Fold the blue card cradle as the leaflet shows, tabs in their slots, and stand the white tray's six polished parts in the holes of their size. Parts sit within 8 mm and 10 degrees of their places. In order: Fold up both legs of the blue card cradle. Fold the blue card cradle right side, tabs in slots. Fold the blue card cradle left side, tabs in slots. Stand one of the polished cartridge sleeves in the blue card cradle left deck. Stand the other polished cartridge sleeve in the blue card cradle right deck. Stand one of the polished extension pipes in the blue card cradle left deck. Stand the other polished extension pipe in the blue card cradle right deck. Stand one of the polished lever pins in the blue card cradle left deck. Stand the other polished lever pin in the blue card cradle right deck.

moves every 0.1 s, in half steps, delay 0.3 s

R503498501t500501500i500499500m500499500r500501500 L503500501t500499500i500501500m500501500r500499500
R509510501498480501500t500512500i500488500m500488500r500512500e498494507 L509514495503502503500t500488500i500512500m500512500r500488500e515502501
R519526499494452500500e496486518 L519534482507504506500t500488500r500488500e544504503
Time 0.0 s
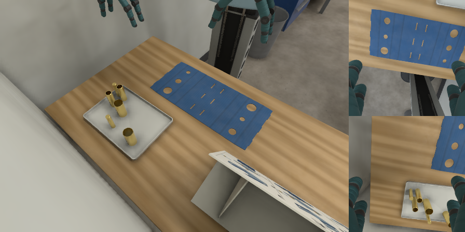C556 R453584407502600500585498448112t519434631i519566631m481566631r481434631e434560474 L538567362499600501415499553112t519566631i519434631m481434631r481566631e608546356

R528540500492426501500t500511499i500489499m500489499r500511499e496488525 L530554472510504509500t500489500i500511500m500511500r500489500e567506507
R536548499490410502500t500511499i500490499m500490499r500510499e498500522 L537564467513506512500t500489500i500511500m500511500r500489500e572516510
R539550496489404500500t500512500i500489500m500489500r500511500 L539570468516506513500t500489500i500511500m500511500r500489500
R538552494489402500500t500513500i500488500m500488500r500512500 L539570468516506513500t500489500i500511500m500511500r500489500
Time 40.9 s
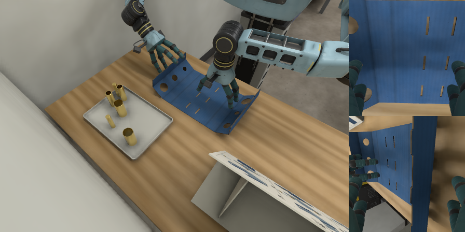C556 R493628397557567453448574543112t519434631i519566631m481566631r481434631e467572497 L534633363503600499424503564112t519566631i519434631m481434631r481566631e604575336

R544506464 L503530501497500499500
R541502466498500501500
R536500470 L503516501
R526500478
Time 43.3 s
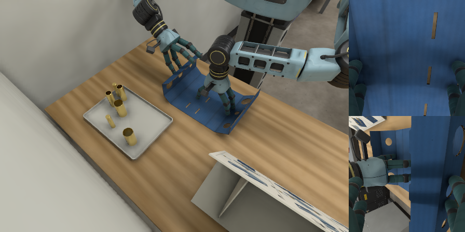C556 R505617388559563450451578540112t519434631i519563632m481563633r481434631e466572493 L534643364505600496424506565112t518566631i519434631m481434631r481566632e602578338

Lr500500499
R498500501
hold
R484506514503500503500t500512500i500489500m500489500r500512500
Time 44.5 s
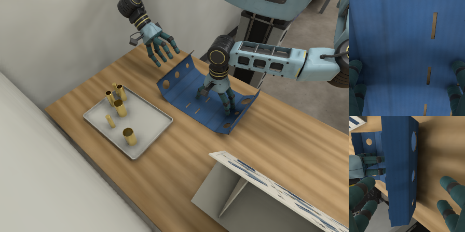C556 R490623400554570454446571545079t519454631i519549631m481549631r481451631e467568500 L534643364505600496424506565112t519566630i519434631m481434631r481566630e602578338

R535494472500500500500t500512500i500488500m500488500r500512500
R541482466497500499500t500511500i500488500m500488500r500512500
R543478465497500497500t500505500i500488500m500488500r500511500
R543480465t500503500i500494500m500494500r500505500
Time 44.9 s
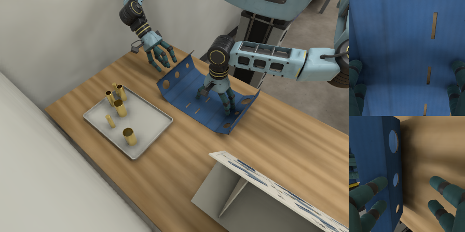C556 R490631400553573456444568547050t519469631i519536631m481536631r481465631e467571498 L534643364505600496424506565112t519566631i519434631m481434631r481566631e602578338

R541486466i500495500m500494500r500505500
R540492464501500502500t500506499i500492498m500492498r500508498e491508465
R540498464505500507500t500512496i500482494m500482494r500518494
R540504464509500514500t500514494i500479491m500479491r500521491
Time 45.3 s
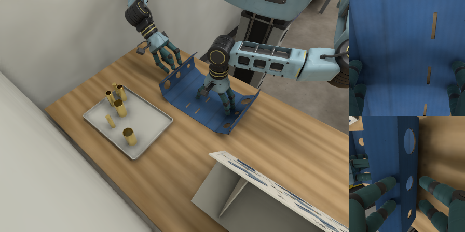C556 R497628395553572455445569546028t519479631i519523631m481524631r481477631e466573494 L534643364505600496424506565112t519566631i519434631m481434631r481566631e602578338

R541512466514500516500t500495502i500505502m500504502r500495502
R538518471518500521500i500513504m500512504r500487504
R533522475522500526500t500490504i500515505r500486505 Lt500499501r500499500
R527522480524500531500i500507502r500490503
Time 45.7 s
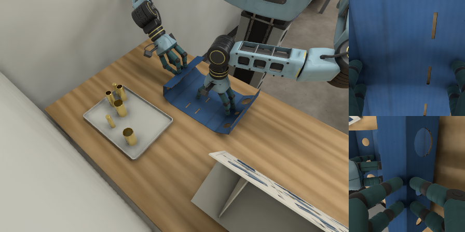C556 R504627388550576458442565548000t519491627i519506626m481506626r481492626e465575485 L534643364505600496424506565112t519566631i519434631m481434631r481566631e602579338

R522522483527500533500t500499500i500502501r500494502
R517520487527500533500r500499500
R514518491524500531500r500502499
R512514491520500527500r500503499
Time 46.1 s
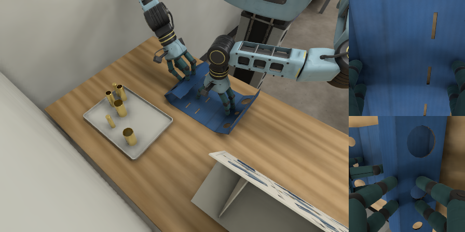C556 R509631384540586467434552555024t519480631i519520631m481519631r481479631e464576476 L534643364505600496424506565112t519566631i519434631m481434631r481566631e602579338

R513512489516500520500 Lr500499501
R512510491511500513500i500501500
R507508495504500505500r500501500
R494502507496500495500
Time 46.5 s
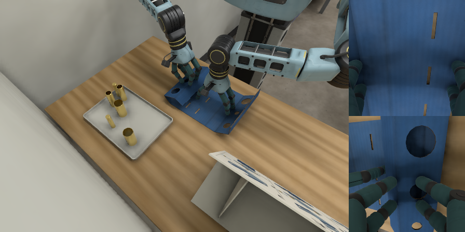C556 R511634383523595480426530561024t519480631i519520631m481520631r481478631e465576463 L534643364504600496424506564112t519566631i519434631m481434631r481566631e602579338

R478492521488500485500
R464482535483500478500i500499500 Lt500498500
R454478543480500475500
R452486543480500475500i500499500
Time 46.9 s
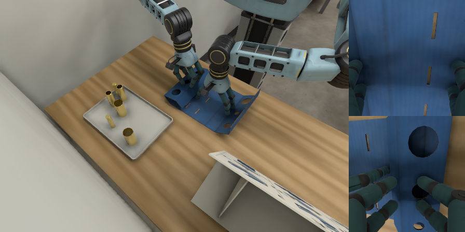C556 R512635382518597484425524562026t519480631i519521631m481520631r481479631e466576459 L534643364504600496424506565112t519567631i519434631m481434631r481567631e602579338

R454502538480498475500t500501500
R466518530483498478500 Lr500498501
R477532519487500483500
R487532511491500488500t500502499r500502499
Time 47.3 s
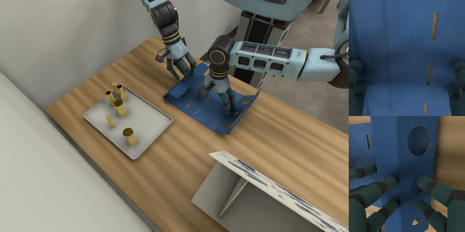C556 R506632387530592474429539559025t519479631i519520631m481520631r481479631e464575474 L534643364504600496424506565112t519566631i519434631m481434631r481567631e602579338

R494524507
Rt500504499r500504499
Rt500506499r500507499 Lt500498501
Rt500508498r500508499
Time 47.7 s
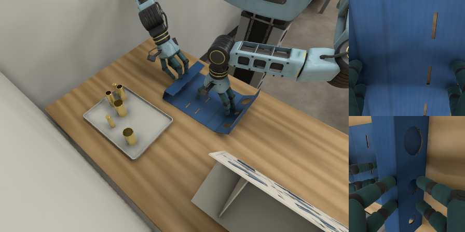C556 R502635391540585466434553554027t519476632i519520631m481520631r481476631e465575484 L534643364505600496424506564112t519566631i519434631m481434631r481567631e602579338

Rt500509498r500509499
R496508506r500510499 Lr500497501
R497498503t500510498r500511498
R495488504t500510498r500511498
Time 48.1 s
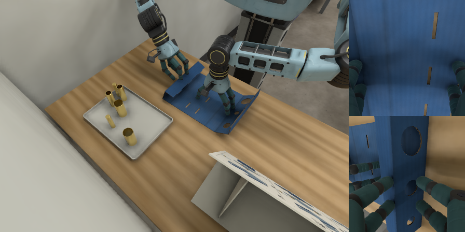C556 R502635391541584465435554554028t519475632i519520631m481520631r481475632e465575484 L534643364505600496424506564112t519567631i519434631m481434631r481567631e602579338

R486478514499500498500t500510498r500510498 Lt500497502
R472476523496500495500r500508499
R460480536493500492500r500504499
R449490542492500490500t500500501r500501500
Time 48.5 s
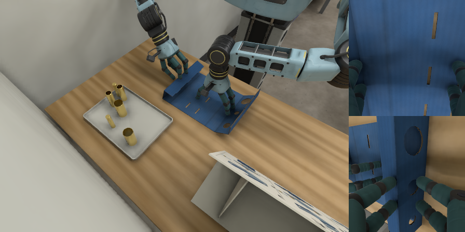C556 R502634391541585466435553554023t519480631i519520631m481520631r481480631e465575484 L534643364505600496424506564112t519566631i519434631m481434631r481567631e602579338

R446504544492500490500t500495501r500499500
R449516540493500492500t500494501r500496501
R464526528493500494500t500495501r500494501 Lt500498500
R478526517496500495500
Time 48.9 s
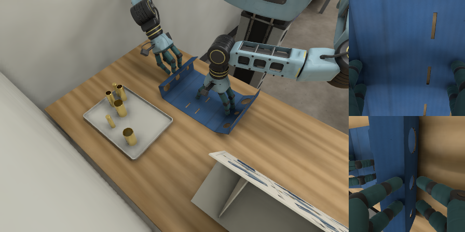C556 R496630396544582463437557552017t519487630i519520631m481520631r481487630e465572491 L534643364504600496424506564112t518566632i519434631m481434631r481566631e602579338

R492520507
hold
hold
Lt500499501r500498502
